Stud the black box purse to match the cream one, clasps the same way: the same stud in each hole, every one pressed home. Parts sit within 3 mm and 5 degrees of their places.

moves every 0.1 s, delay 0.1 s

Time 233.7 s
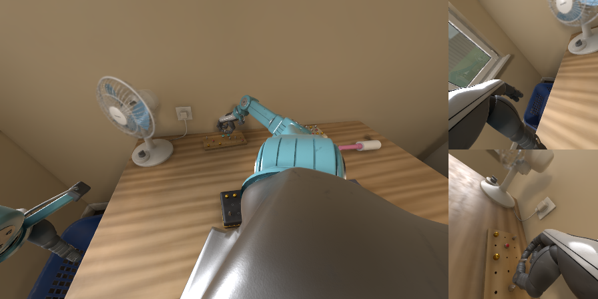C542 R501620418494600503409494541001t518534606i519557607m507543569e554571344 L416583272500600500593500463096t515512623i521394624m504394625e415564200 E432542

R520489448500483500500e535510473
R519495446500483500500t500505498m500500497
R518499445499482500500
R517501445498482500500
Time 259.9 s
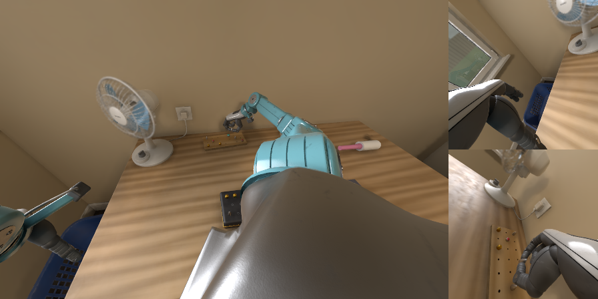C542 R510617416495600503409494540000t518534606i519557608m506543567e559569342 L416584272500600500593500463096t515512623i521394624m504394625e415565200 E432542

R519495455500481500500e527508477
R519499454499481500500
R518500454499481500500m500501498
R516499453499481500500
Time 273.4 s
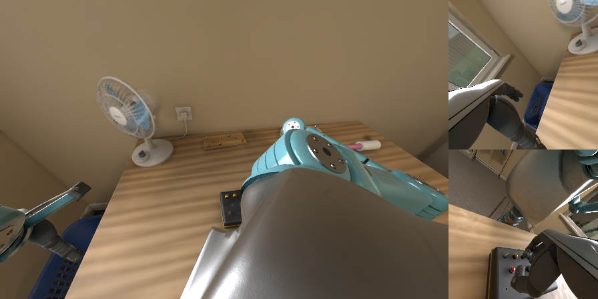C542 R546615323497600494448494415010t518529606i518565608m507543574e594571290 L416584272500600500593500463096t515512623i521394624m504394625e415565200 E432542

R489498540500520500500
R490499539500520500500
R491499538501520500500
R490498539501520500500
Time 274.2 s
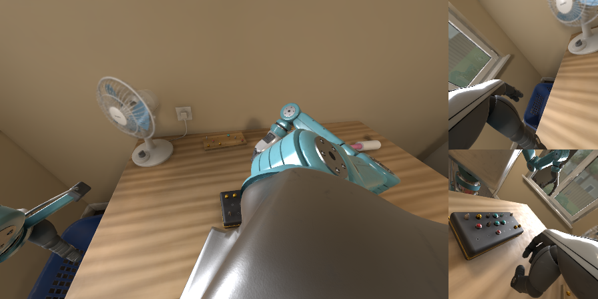C542 R537614357494600497410494458010t518529606i518565608m507543574e587575308 L416584272500600500593500463096t515512623i521394624m504394625e415565200 E432542

R490501538501520500500
R490501538501520500500
R490500538501520499500
R490500539501520499500
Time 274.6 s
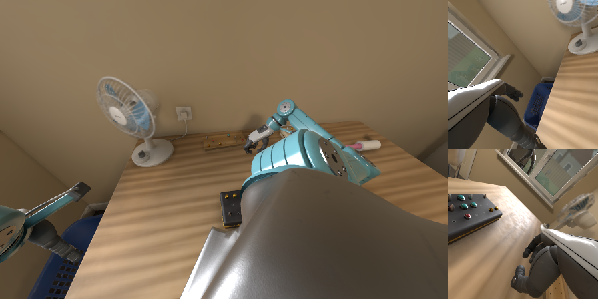C542 R533615373494600499401494486010t518529606i518565608m507543574e583576315 L416584272500600500593500463096t515512623i521394624m504394625e415565200 E432542

R489500540501520500500
R489501540501520500500
R488501539501520500500
R488501538501520500500
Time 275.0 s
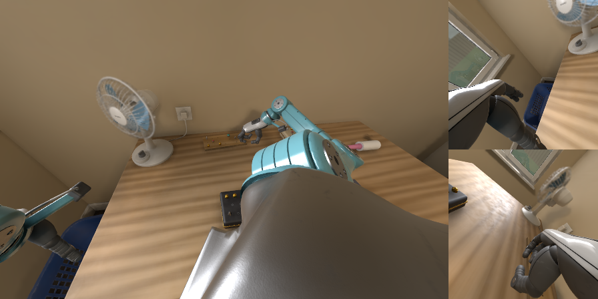C542 R528615390494600500401494515010t518529606i518565608m507543574e577575323 L416584272500600500593500463096t515512623i521394624m504394625e415565200 E432542

R488503538501520500500
R489507538501520500500
R490511537501520499500e487494517
R491516535501520499500
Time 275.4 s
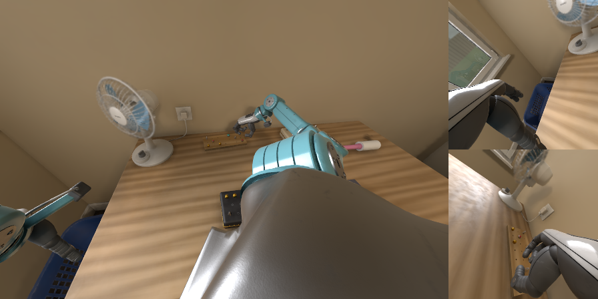C542 R523616406494600502410494542010t518529606i518565608m507543574e571574331 L416584272500600500593500463096t515512623i521394624m504394625e415565200 E432542

R492519531501520500500
R493520527501520500500
R493520521501520500500
R493519516501520500500
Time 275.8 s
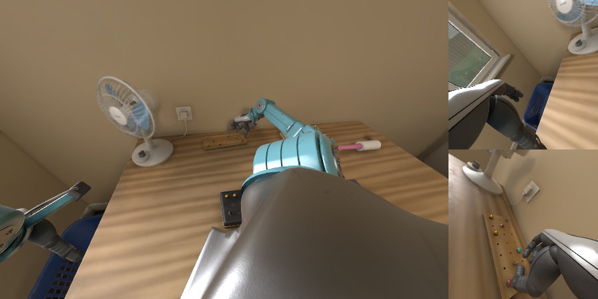C542 R520623419496600503426494567010t518529606i518565608m507543574e565573336 L416583272500600500593500463096t515512623i521394624m504394625e415564200 E432542

R495517512501518500500
R497513508500514500500
R498509505500509500500
hold
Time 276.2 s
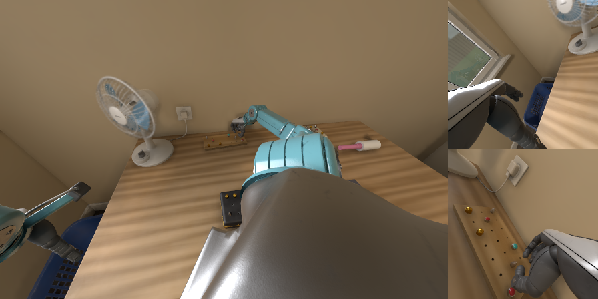C542 R518630425496600505445494583010t518529606i518565608m507543574e562574338 L416583272500600500593500463096t515512623i521394624m504394625e415564200 E432542

hold
hold
R497507500
R495513501
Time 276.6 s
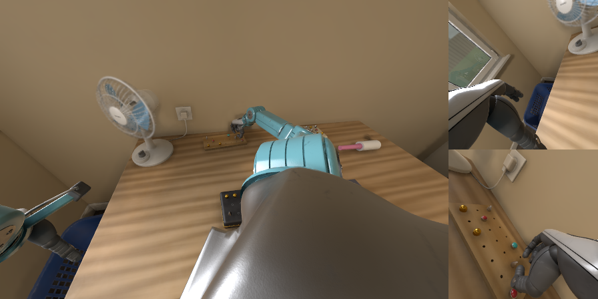C542 R517631426497600505448494585010t518529606i518565608m507543574e561574338 L416583272500600500593500463096t515512623i521394624m504394625e415564200 E432542

R496515500
R499512499
R500510499
R500508500
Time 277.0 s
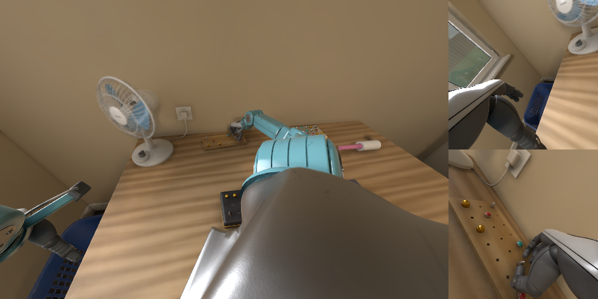C542 R516636426497600505448494585010t518529606i518565608m507543574e559576339 L416583272500600500593500463096t515512623i521394624m504394625e415564200 E432542

hold
hold
hold
Rt500504501i500495500
hold
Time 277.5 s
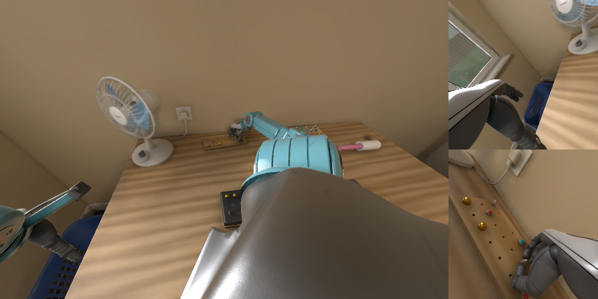C542 R516637426497600505448494585009t518530606i518565608m507543574e558577339 L416583272500600500593500463096t515512623i521394624m504394625e415565200 E432542

Rt500504501i500495500
Ri500495500
R500500500i501495500
R500495500i501495500
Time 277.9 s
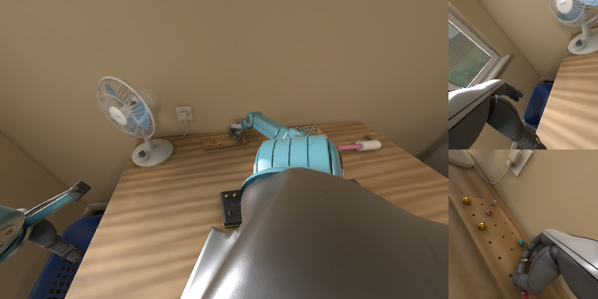C542 R516637426497600505448494585002t517534606i518558608m507543574e558577339 L416583272500600500593500463096t515512623i521394624m504394625e415565200 E432542

R501487500t500499500i500499499
R501478499t500502498i500498498m500500498
R502471497500497500500t501505497i501496497m500500497
R504465495500493500500m500500497
